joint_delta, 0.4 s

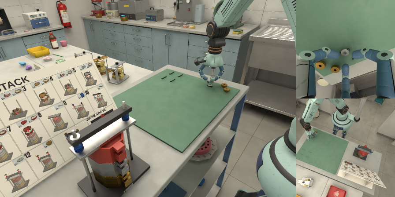R joints 29 24 110 6 40 27, 392 -222 38, 0 0 -100, 50 -87 0, 32, tips 0 -24 132, 21 12 132, -21 12 133. Torso joints 280. Base. Camera 49 588 476, 59 -61 -53, -74 -67 -5

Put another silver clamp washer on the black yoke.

R498503503499492501501t500501500i500500500m500499500 B500500500
